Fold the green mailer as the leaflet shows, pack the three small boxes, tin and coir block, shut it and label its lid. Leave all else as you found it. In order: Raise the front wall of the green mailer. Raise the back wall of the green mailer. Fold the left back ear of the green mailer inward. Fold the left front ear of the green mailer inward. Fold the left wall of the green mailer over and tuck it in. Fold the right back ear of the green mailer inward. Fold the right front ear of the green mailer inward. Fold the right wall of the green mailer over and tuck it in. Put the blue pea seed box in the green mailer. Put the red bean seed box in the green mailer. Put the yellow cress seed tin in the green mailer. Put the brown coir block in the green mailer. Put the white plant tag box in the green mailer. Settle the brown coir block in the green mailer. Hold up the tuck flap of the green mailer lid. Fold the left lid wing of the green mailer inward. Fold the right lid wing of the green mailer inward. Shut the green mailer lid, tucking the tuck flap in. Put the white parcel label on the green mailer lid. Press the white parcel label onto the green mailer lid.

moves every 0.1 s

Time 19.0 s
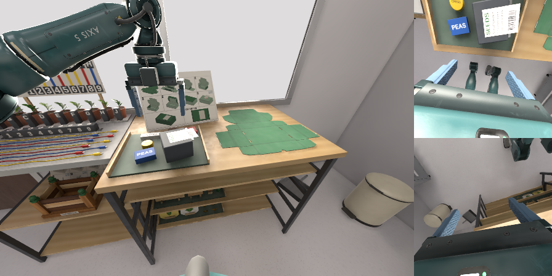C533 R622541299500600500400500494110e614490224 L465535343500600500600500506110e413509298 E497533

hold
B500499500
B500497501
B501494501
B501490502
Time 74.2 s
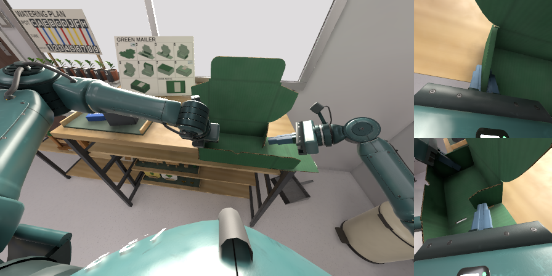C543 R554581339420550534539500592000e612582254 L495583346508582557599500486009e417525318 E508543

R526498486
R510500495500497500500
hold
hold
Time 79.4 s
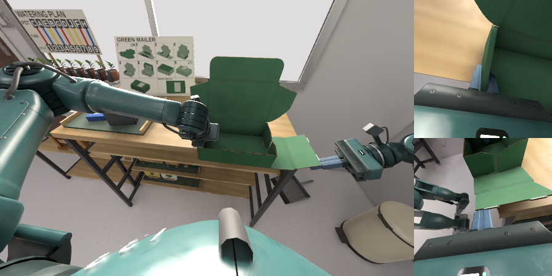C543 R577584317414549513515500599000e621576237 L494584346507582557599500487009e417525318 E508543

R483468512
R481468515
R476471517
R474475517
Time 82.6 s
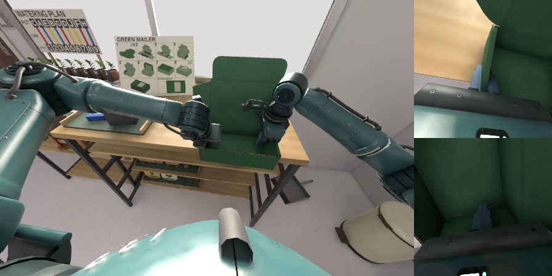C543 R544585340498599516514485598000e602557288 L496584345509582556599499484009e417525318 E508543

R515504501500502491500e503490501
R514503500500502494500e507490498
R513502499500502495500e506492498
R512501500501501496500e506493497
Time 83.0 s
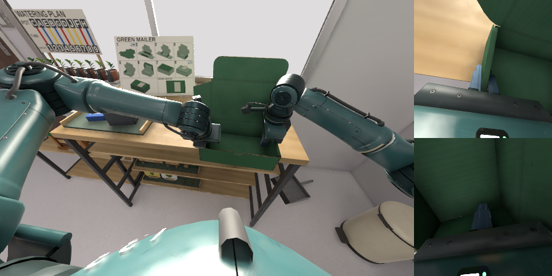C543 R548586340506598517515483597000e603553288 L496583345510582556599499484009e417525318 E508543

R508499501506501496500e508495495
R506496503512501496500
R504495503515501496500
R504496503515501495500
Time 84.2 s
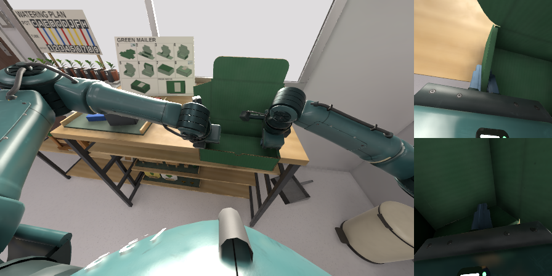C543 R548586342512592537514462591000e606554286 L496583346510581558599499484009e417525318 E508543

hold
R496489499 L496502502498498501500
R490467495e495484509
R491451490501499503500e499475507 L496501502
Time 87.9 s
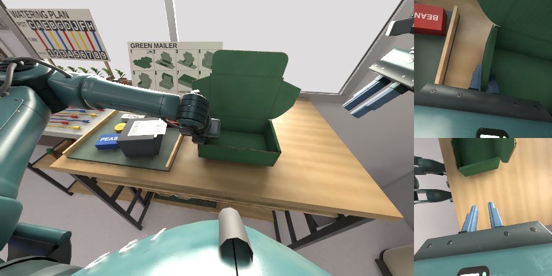C543 R586543327458591506515500599024e626533262 L495580346508582556599500485009e417523317 E508543

hold
hold
hold
hold
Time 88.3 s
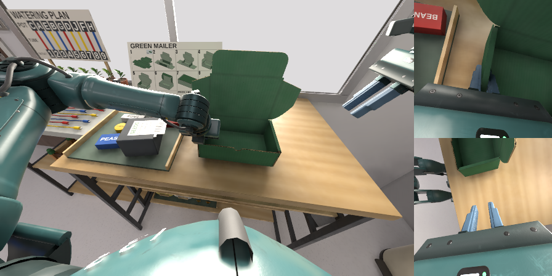C543 R586543327458591506515500599024e626533262 L495580346508582556599500485009e417523318 E508543

L507500489
L513500479
L516499474
L516500475
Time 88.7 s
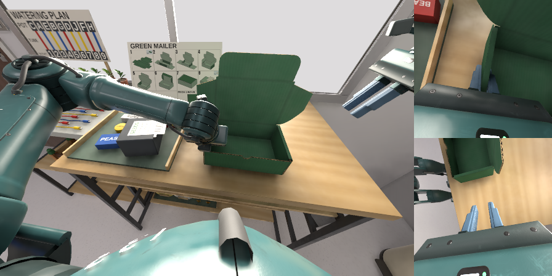C543 R586543327458591506515500599024e626533262 L500580337508582557599500485009e422523319 E508543

L514504478
L512508482500499500521
L507508489
L502506496
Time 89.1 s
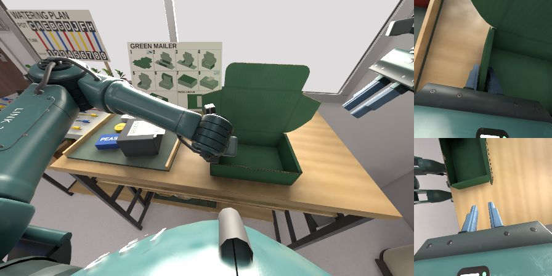C543 R586543327458591506515500599024e626533262 L504582331507582557599500486024e430524321 E508543

L500504500
L500501499
L499494496
L498486492
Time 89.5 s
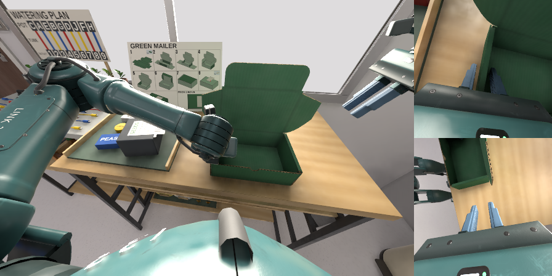C543 R586543327458591506515500599024e626533262 L504581330508582557599500486030e430524321 E508543

L498481489497501500500
L498478489493500501500
L499476492487500502500
L501475496483500503500
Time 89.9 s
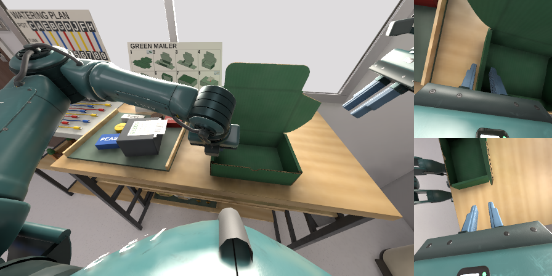C543 R586543327458591506515500599024e626533262 L504571326506589545599500486030e428519320 E508543

L502475502481500503500
L503476506481500503500
L503480507484500502500
L503486506489501501500
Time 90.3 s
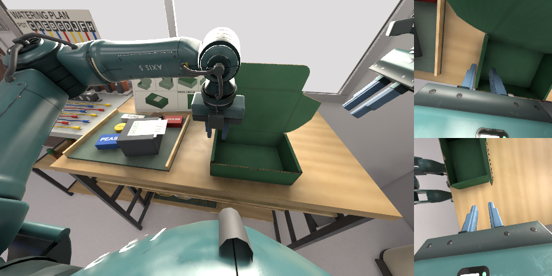C543 R586543327458591506515500599024e626533262 L505562328503598520599500485030e428516319 E508543

L502493504494500501500
hold
hold
hold
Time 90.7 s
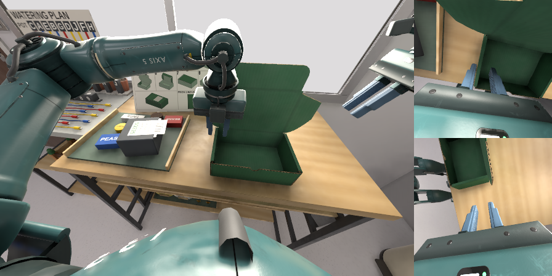C543 R586543327458591506515500599024e626533262 L505561328503599517599500485030e430516319 E508543

L477501504499498500508
L454501507498496500516
L444501508497495500500
L445501508497496500510
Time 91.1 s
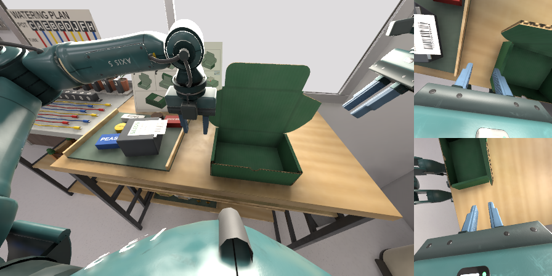C543 R586543327458591506515500599024e626533262 L486561331502599514600499491050e415519316 E508543

L446501508497496500500
L446501508497495501508e457507477
L446502508497495501500e460505474
L446501508497495501508
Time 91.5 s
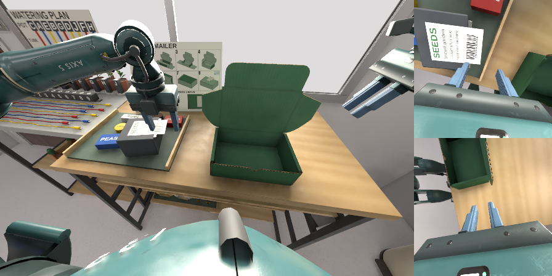C543 R586543327458590506515500599024e626533262 L463562334501599510600499498066e395522306 E508543

L445501508497495500500
L446501508497495500508
L446501508497495501500
L446501508497495501507
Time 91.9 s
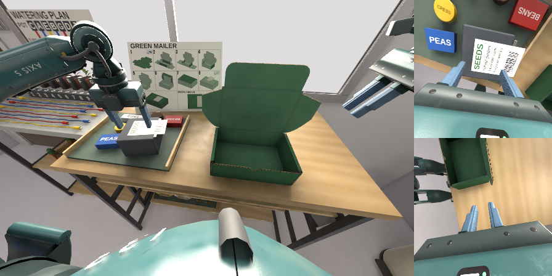C543 R586543327458590506515500599024e626533262 L439562338501600505600499505082e382526293 E508543

L446501508497495500500
L446502508497495501508
L447502508497495501500
L451501508498496501500e491501484
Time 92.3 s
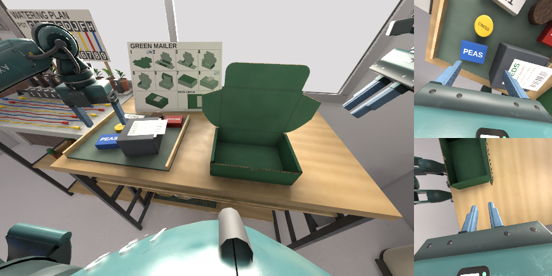C543 R586543327458590506515500599024e626533262 L416563341500600501599500513092e375530283 E508543

L470500505499498500500e494500489
L490500501e498499496
hold
hold
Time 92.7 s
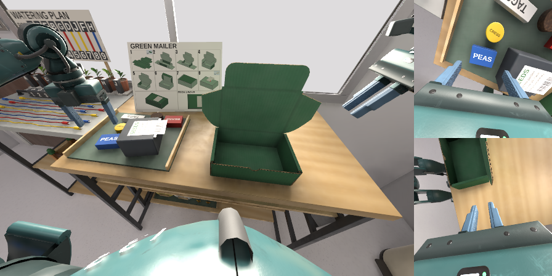C543 R586543327458591506515500599024e626533262 L410563342500600500599500514092e373529280 E508543

hold
hold
hold
L501499501
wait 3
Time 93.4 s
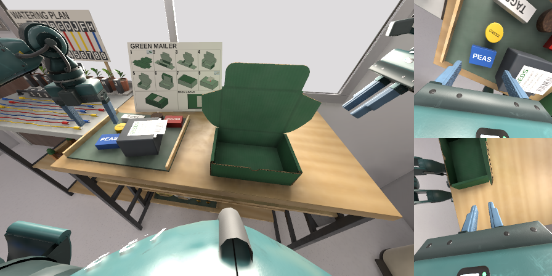C543 R586543327458591506515500599024e626533262 L411563342500600500599500514092e373529281 E508543

L500519500500501500500
L499537501500502500500
L499541501
L499536500
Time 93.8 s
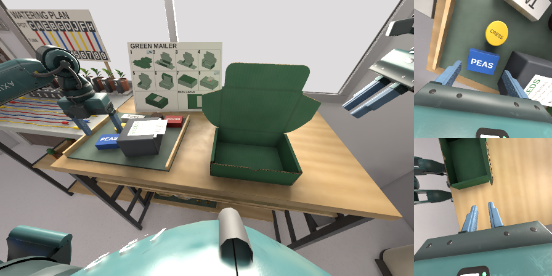C543 R586543327458591506515500599024e626533262 L411575342500600500599500512092e372532279 E508543

L500529499
L500522500
L500512500
L500504500
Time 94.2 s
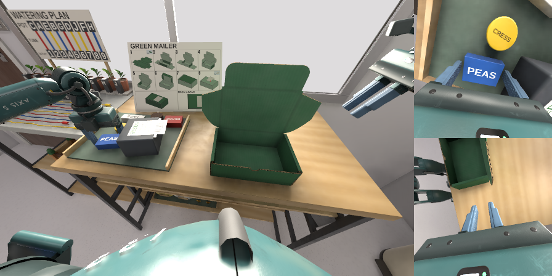C543 R586543327458591506515500599024e626533262 L411585342500600500599500512092e372534278 E508543

hold
L500500500500500500469
hold
hold
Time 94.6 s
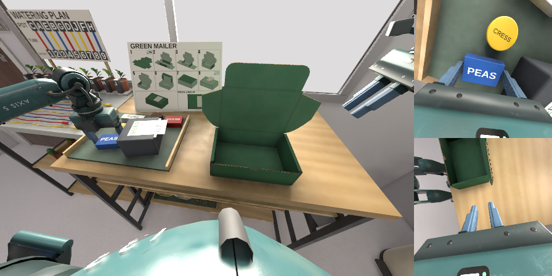C543 R586543327458591506515500599024e626533262 L411585342500600500599500512081e372534278 E508543

hold
hold
hold
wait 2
L500488500
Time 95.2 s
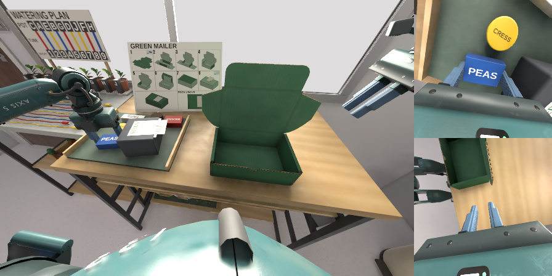C543 R586543327458591506515500599024e626533262 L411585342500600500599500512074e372534278 E508543

L500474500
L500460500
L503452500
L517457498
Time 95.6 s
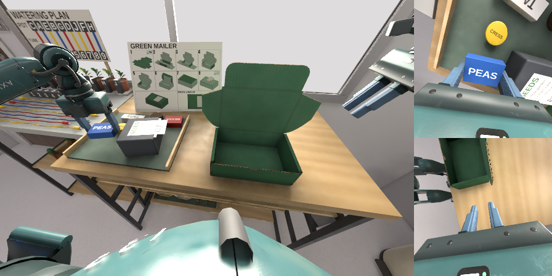C543 R586543327458591506515500599024e626533262 L411569342500600501599499512074e373532280 E508543

L532469497500501501500e511486518
L545484495500503501500
L552495494499504500500
L554500494499505499500
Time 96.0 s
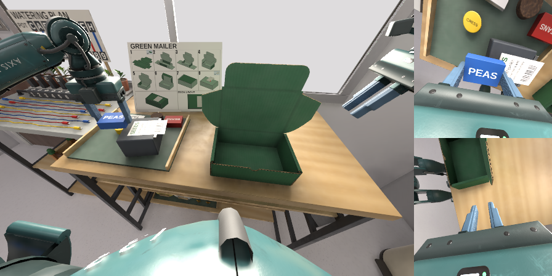C543 R586543327458591506515500599024e626533262 L429561340499600500600501508074e379527289 E508543

L555500495500505499500
L555500495500504499500e526492528
L555500494500505500500e530489528
L554500494500505500500
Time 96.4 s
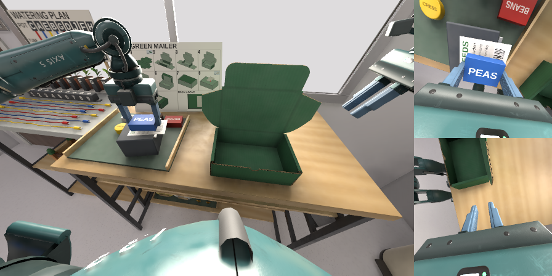C543 R586543327458591506515500599024e626533262 L453561338499600500600501501074e390523302 E508543

L555500494500505499500
L555500494500504499500
L554500494500504500500
L554500495500505500500
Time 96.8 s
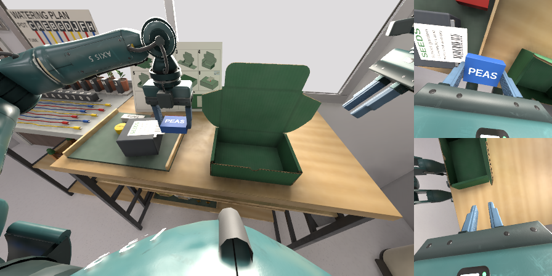C543 R586543327458591506515500599024e626533262 L477561336499600500600501494074e407521313 E508543

L554500495500505499500e545493517
L555500494501505499500e548492514
L555500494501505499500e549494511
L554500494
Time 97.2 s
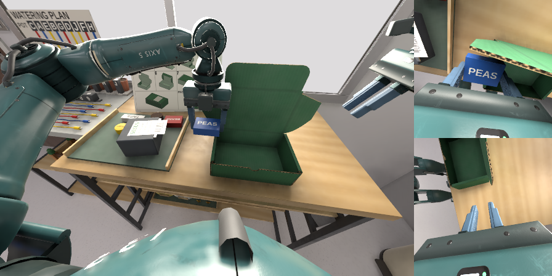C543 R586543327458591506515500599024e626533262 L501561333500600500599500487074e428518320 E508543

L554500495500501500500
L555500495
L555500494
L554500494
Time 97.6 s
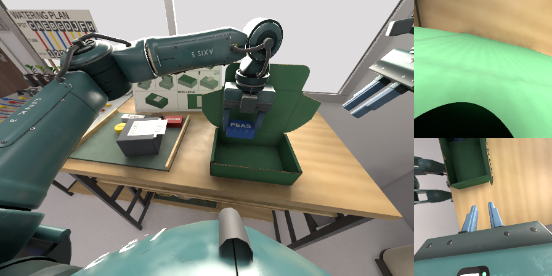C543 R586543327458591506515500599024e626533262 L525561331499600500599501486074e452517320 E508543

L551503495
L539518497
L524534498
L510541500
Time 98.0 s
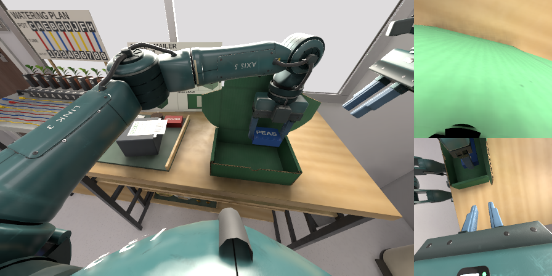C543 R586543327458591506515500599024e626533262 L542568329499600500599501486074e469521317 E508543

L502539501
L499533500
L499525500
L500516500
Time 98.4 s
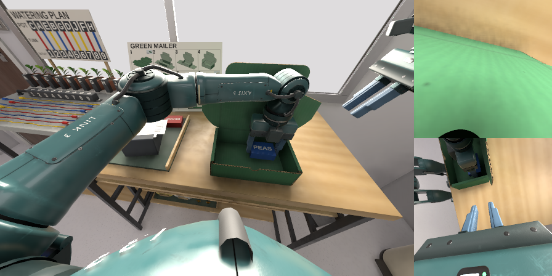C543 R586543327458591506515500599024e626533262 L542583329500600500599500486074e469528318 E508543

L500511500500500500514
L500505500500500500509
hold
hold
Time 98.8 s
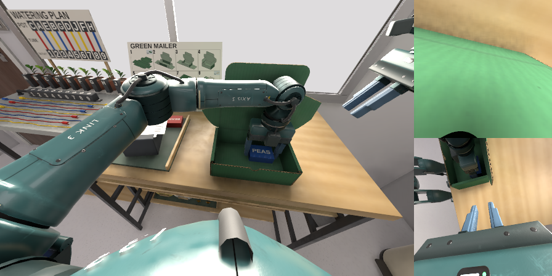C543 R586543327458591506515500599024e626533262 L542586329500600500599500486083e469530318 E508543

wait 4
L499500500
hold
hold
hold
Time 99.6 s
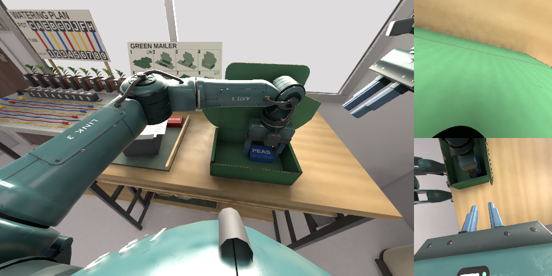C543 R586543327458591506515500599024e626533262 L542586329500600500599500486083e468530318 E508543

L500489500
L500476500
L500462500
L498455500
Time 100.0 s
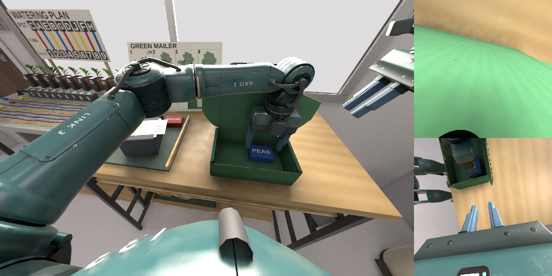C543 R586543327458591506515500599024e626533262 L542573329500600500599500486083e468525317 E508543

L489456501
L478464502
L464479502
L454493502500500500500
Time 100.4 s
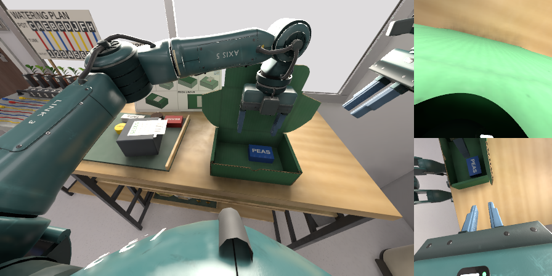C543 R586543327458590506515500599024e626533262 L530561330500600500599500486083e460517319 E508543

L450499503
L450501504e450500504
L450501503499498500500e450499500
L449501503499493500496e451501497
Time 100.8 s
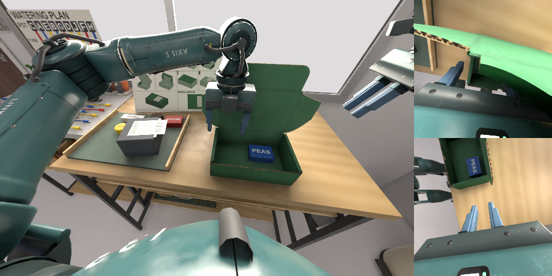C543 R586543327458590506515500599024e626533262 L508561331501600500599499488083e438517321 E508543

L449501503500481501500
L449500504500469501500
L450500505499464501500
L452500508499463500500
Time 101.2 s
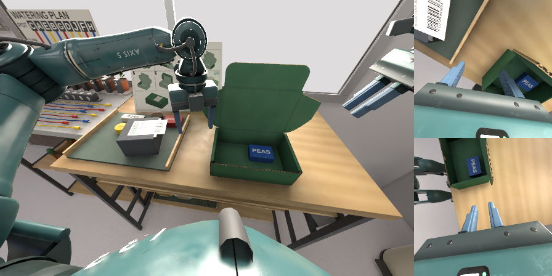C543 R586543327458590506515500599024e626533262 L487561333500600500594500533079e417518317 E508543

L459501520500463500500
L467502533500464501494
L474503541500464501500
L478503545500463500500
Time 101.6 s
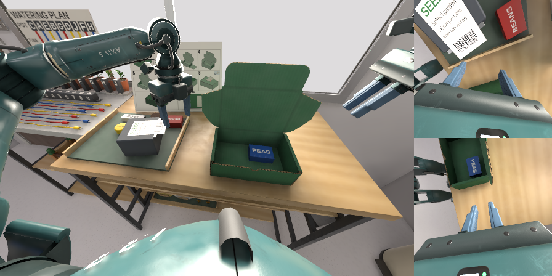C543 R586543327458591506515500599024e626533262 L473561347500600500563500578073e407519313 E508543

L479503546500463500500e505497502
L480503546500464501500e510496504
L480502546501464501500e513499506
L481503543501466500500
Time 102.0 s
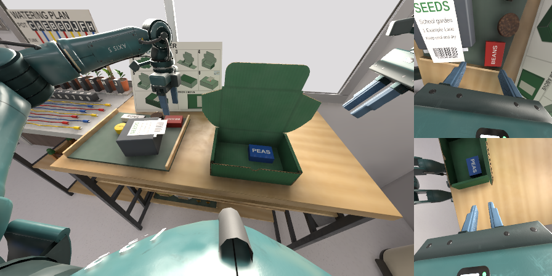C543 R586543327458591506515500599024e626533262 L463562367500600499512501599073e411519314 E508543

L488502528501478500500
L496501512501491500500
hold
hold
hold
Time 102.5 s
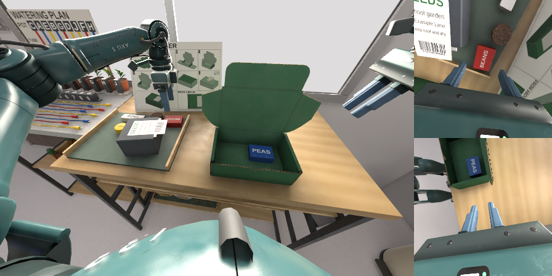C543 R586543327458591506515500599024e626533262 L461563372500600500498500600073e414519316 E508543

hold
L502518501500503500500
L502536501500504500500
L501542501500503500500
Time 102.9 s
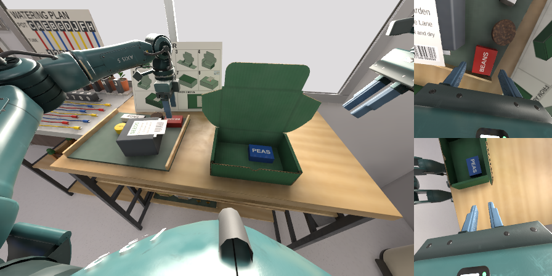C543 R586543327458591506515500599024e626533262 L462573372500600500501500600073e413523316 E508543

L500536501
L501529500
L500522500
L500512500
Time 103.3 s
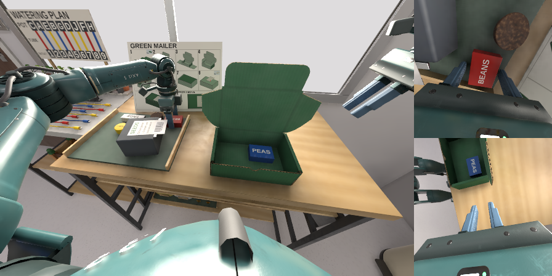C543 R586543327458591506515500599024e626533262 L462584373500600500502500600073e412529317 E508543

hold
hold
L500500499500500500468
hold
